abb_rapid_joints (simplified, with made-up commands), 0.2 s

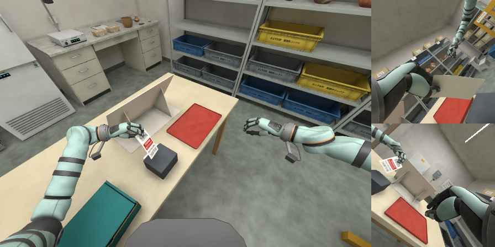R joints 28 85 -47 114 -10 13 75, 452 -244 1018, 38 44 -82, 52 63 58, 2, tips 13 32 104, 18 47 105, 4 46 105. L joints 15 27 3 94 130 -85 -45, 453 181 992, 21 -70 -68, -22 65 -73, 0, tips 12 -35 103, 17 -41 105, 4 -45 104. Torso joints 319. Base. Head 0 45. Camera 101 -1 1448, 67 0 -74, 0 -100 0
T_ROB_R: MoveAbsJ [27.9,84.6,-47.0,114.4,-10.0,13.3,75.4], v10, fine, tool0;
T_ROB_R: g_MoveTo 2.2;
T_ROB_R: Set_thumb [12.6,32.0,104.2];
T_ROB_R: Set_index [17.7,47.1,105.1];
T_ROB_R: Set_middle [3.6,46.5,105.0];
T_ROB_L: MoveAbsJ [15.3,27.4,3.2,94.3,129.9,-85.2,-44.5], v10, fine, tool0;
T_ROB_L: g_MoveTo 0.0;
T_ROB_L: Set_thumb [12.2,-34.8,103.4];
T_ROB_L: Set_index [16.7,-41.5,105.0];
T_ROB_L: Set_middle [4.1,-44.5,104.2];
Set_torso [319.3];
Set_base [0.0,0.0,0.0];
Set_head [-0.1,44.8];

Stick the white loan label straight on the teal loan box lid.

T_ROB_R: MoveAbsJ [28.1,84.6,-47.1,114.3,-10.0,13.3,75.5], v10, fine, tool0;
T_ROB_R: Set_thumb [12.8,31.9,104.2];
T_ROB_R: Set_index [17.7,47.3,105.1];
T_ROB_R: Set_middle [2.9,46.6,105.1];
T_ROB_L: MoveAbsJ [15.1,28.9,0.3,102.9,115.5,-77.3,-35.0], v200, fine, tool0;
T_ROB_L: Set_thumb [15.1,-51.4,95.7];
T_ROB_L: Set_index [16.5,-27.8,98.6];
T_ROB_L: Set_middle [3.4,-39.4,101.7];
